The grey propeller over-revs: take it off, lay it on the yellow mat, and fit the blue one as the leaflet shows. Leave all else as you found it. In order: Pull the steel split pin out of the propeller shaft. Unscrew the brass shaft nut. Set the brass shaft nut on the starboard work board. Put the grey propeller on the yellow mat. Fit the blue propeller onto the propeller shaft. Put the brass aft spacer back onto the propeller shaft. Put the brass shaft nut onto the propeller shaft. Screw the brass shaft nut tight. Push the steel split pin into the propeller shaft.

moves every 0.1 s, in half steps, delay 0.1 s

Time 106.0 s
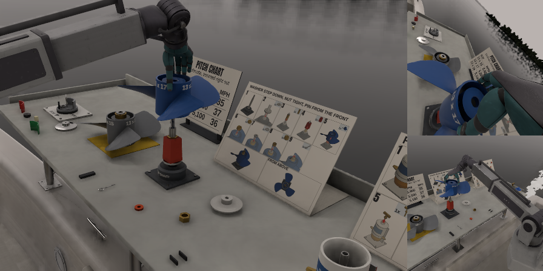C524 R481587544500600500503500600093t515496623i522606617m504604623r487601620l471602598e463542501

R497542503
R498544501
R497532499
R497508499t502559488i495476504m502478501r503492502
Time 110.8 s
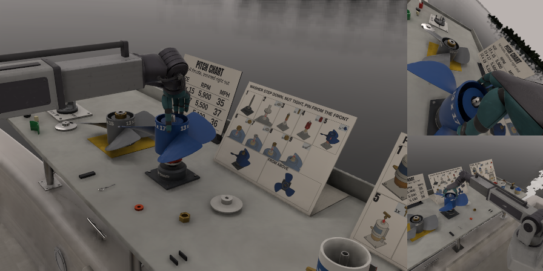C524 R480620545500600500502500600093t515496623i521606617m504604623r487602620l471602598e463570503

R497520499
R497512499
R497506499
R497504499
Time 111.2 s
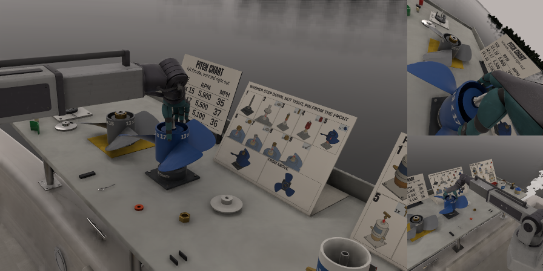C524 R480626545500600500502500600093t514496623i521606617m504605623r487602620l471602598e462576503

Rt502558489i495478504m503476501r504490502
hold
hold
R499500498
R499502498
Rt504558489m502475501
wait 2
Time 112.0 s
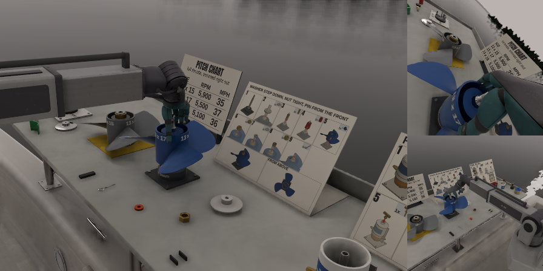C524 R480627545501600500502500600093t514496623i521607617m504605623r487602620l471602598e463577503

R500492500500500500500
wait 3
R500492500
hold
hold
